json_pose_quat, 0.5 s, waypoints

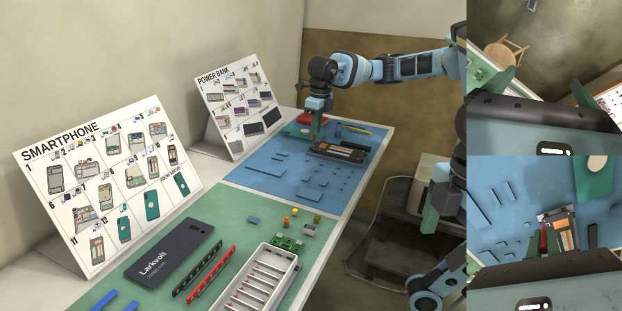R 458 -319 914, 1 -1 -100, -44 -90 0, 11. L 289 390 1041, 0 0 -100, -25 97 0, 110. Base. Camera 530 855 1418, 15 -87 -46, -98 -17 0
{"right": {"position": [0.458, -0.319, 0.914], "rotation": [0.002, 0.974, -0.225, 0.003], "gripper": 0.011}, "left": {"position": [0.289, 0.390, 1.041], "rotation": [0.002, 0.128, -0.992, -0.001], "gripper": 0.110}, "base": [0.000, 0.000, 0.000]}

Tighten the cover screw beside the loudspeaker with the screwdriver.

{"right": {"position": [0.457, -0.320, 0.919], "rotation": [0.003, 0.987, -0.158, 0.002], "gripper": 0.004}, "left": {"position": [0.290, 0.389, 1.041]}}
